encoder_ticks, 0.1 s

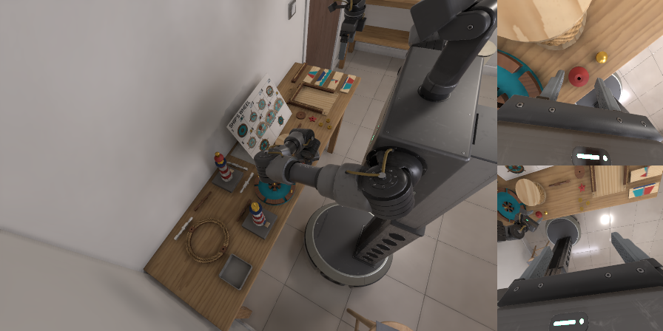R joints 157 53 -126 138 -77 40 167, 339 -348 504, 0 0 -100, 0 -100 0, 110. L joints 65 -2 -112 93 -57 -36 -56, 371 -59 45, 15 -21 -97, -82 -58 0, 58. Torso joints 883. Base. Camera 166 597 1118, 36 -41 -84, -87 -48 -14
3829,2647,620,3615,1170,2503,3952,110,2783,2020,774,3109,1396,1642,1416,58,883,0,0,2048

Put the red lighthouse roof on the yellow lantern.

3829,2646,620,3616,1170,2504,3952,110,2761,2026,758,3080,1445,1636,1368,58,883,0,0,2048
